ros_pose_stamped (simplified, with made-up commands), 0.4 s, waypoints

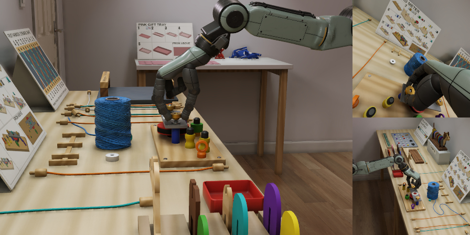R 597 129 90, -1 -1 -100, 99 -10 -1, 20, tips 19 36 148, 30 74 150, 8 75 150, -13 52 67. Camera 514 1228 318, 7 -97 -21, -100 -8 1
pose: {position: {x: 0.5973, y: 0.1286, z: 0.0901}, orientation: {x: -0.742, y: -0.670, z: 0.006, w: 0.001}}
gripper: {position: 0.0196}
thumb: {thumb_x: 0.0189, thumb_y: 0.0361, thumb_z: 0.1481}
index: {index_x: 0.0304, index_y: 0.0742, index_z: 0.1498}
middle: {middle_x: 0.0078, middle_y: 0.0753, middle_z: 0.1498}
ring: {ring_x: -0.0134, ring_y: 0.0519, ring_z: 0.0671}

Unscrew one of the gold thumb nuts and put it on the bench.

pose: {position: {x: 0.5980, y: 0.1289, z: 0.0909}, orientation: {x: -0.575, y: -0.818, z: 0.000, w: 0.000}}
gripper: {position: 0.0051}
thumb: {thumb_x: 0.0206, thumb_y: 0.0601, thumb_z: 0.1402}
index: {index_x: 0.0287, index_y: 0.0635, index_z: 0.1464}
middle: {middle_x: 0.0077, middle_y: 0.0630, middle_z: 0.1453}
